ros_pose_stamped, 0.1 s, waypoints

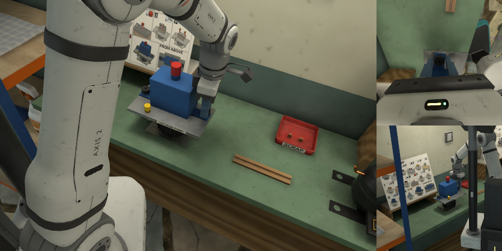R 337 364 129, 0 0 -100, -35 -94 0, 32. Base. Camera 206 -188 648, 11 68 -72, 99 -8 8
pose: {position: {x: 0.3374, y: 0.3636, z: 0.1287}, orientation: {x: -0.984, y: 0.176, z: 0.001, w: 0.001}}
gripper: {position: 0.0324}
base: {forward: 0.0000, left: 0.0000, turn_left: 0.000}

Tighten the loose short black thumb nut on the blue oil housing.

pose: {position: {x: 0.3373, y: 0.3634, z: 0.1290}, orientation: {x: -0.988, y: -0.152, z: 0.001, w: 0.000}}
base: {forward: 0.0004, left: 0.0000, turn_left: 0.001}
